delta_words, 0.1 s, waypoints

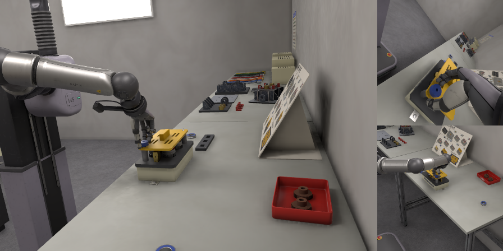R -152 267 866, 0 100 -1, 26 1 97, 42, tips 12 12 104, 20 67 105, 5 67 105, -8 34 55. Base. Camera 380, -2 25 97, 100 8 0

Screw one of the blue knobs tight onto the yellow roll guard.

R away 1 tipaway 1 ccw 10 open 1t500500500i500500500m500500500r500500500 B499501500
